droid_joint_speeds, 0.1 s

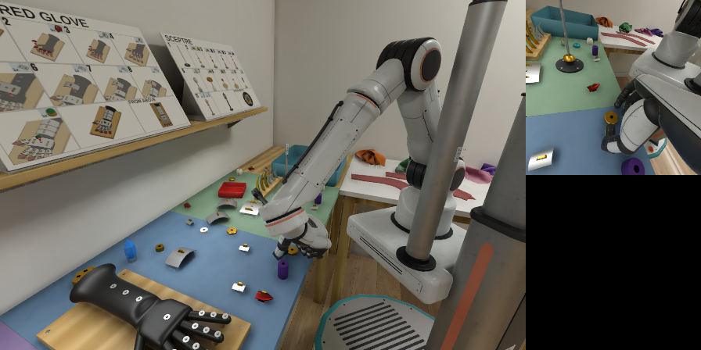R joints -98 31 107 -51 96 163, 130 414 788, 36 9 -93, 26 -97 1, 27, tips 23 33 155, 24 100 157, 8 62 105, -14 57 94, -30 56 85. Torso joints 430. Base. Camera -421 695 1281, 88 -30 -37, -32 -95 0

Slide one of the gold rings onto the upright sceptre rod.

[0.01, 0.03, 0.00, 0.01, -0.05, 0.03, 0.80, 0.000, 0.000, 0.000, 0.000, 0.000, 0.000, 0.000, 0.000, 0.000, 0.000, 0.000, 0.000, 0.000, 0.000, 0.000, 0.000, 0.000, 0.000, 0.00]
